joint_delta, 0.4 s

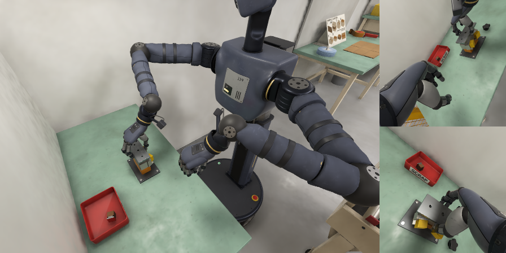R joints 97 33 -108 108 53 -68 87, 563 -91 118, 0 0 -100, 100 0 0, 46, tips 15 16 124, 24 77 125, 6 77 125, -10 43 56, -22 42 51. L joints 82 62 -74 128 71 -69 35, 466 167 202, 0 0 -100, -84 54 0, 22, tips 15 -21 124, 16 -73 125, 7 -43 74, -10 -40 66, -22 -39 59. Torso joints 725. Base. Camera 688 466 737, -43 -60 -68, -81 59 -1

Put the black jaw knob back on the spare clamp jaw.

R492498498497491500508486t501524495i499488498m500489497r500499500l501499501 L500500500500500500500499t500500500i500499500m500499500r500499499l501500499 B500500500
